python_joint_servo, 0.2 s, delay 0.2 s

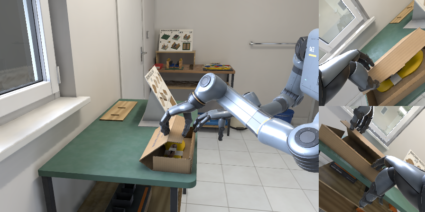R joints -7 37 -44 124 -30 -58 63, 470 -128 51, 35 -1 -93, 93 4 35, 96, tips 17 -13 122, 29 104 124, 6 107 124, -18 107 121. L joints 36 32 -49 107 15 -76 54, 599 42 125, 10 -1 -100, -98 16 -10, 46, tips 17 -17 124, 27 -80 125, 6 -78 125, -15 -79 121. Torso joints 629. Base. Camera 546 909 489, 13 -95 -29, -99 -13 -1
right.servo_j([-0.123, 0.639, -0.775, 2.161, -0.515, -1.017, 1.094])
right.gripper.move(0.096)
right.move_thumb(0.017, -0.013, 0.122)
right.move_index(0.029, 0.104, 0.124)
right.move_middle(0.006, 0.107, 0.124)
right.move_ring(-0.018, 0.107, 0.121)
left.servo_j([0.637, 0.561, -0.856, 1.869, 0.269, -1.332, 0.947])
left.gripper.move(0.046)
left.move_thumb(0.017, -0.017, 0.124)
left.move_index(0.027, -0.080, 0.125)
left.move_middle(0.006, -0.078, 0.125)
left.move_ring(-0.015, -0.079, 0.121)
torso.move(0.629)
base.move(0.000, 0.000, 0.000)

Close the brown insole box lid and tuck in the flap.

right.servo_j([-0.096, 0.635, -0.783, 2.134, -0.428, -1.056, 1.056])
right.gripper.move(0.087)
right.move_index(0.028, 0.090, 0.127)
right.move_middle(0.006, 0.093, 0.127)
right.move_ring(-0.018, 0.107, 0.120)
left.servo_j([0.509, 0.586, -0.927, 1.891, -0.060, -1.152, 1.069])
left.move_thumb(0.017, -0.016, 0.124)
left.move_index(0.027, -0.078, 0.124)
torso.move(0.628)
